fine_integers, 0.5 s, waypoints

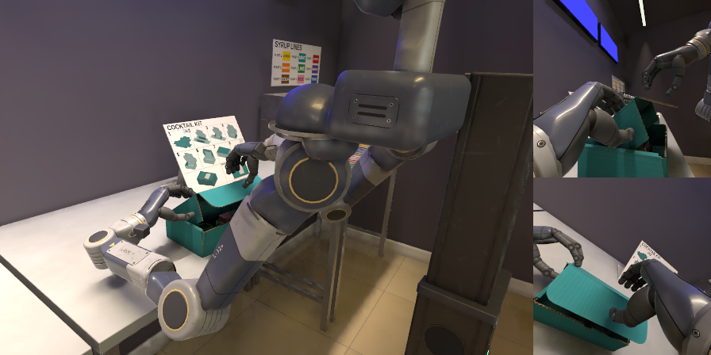R 454 -5 1081, 42 0 -91, 91 1 42, 48, tips 15 16 124, 21 78 125, 4 78 125, -13 79 122, -28 80 109. L 514 113 1014, -15 -94 -31, -44 34 -83, 39, tips 15 -20 125, 21 -74 125, 4 -74 125, -12 -74 122, -27 -76 109. Base. Camera -174 609 1368, 62 -72 -31, -75 -66 4
45450,-482,108097,19730,19925,4350,4759,1515,1557,12396,2101,7807,12520,399,7825,12518,-1268,7872,12176,-2793,8049,10928,51372,11292,101442,3896,-22333,15604,3893,1493,-1967,12470,2054,-7357,12500,416,-7362,12505,-1232,-7437,12163,-2702,-7638,10892,0,0,0

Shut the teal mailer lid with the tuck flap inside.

46103,-486,106500,19728,19923,4348,4789,1520,1534,12396,2097,7741,12522,402,7788,12515,-1266,7850,12180,-2783,7986,10924,51368,11262,101402,3899,-22331,15611,3637,1494,-2069,12370,2083,-7081,12485,413,-7351,12505,-1235,-7505,12160,-2708,-7619,10893,13,-11,-2
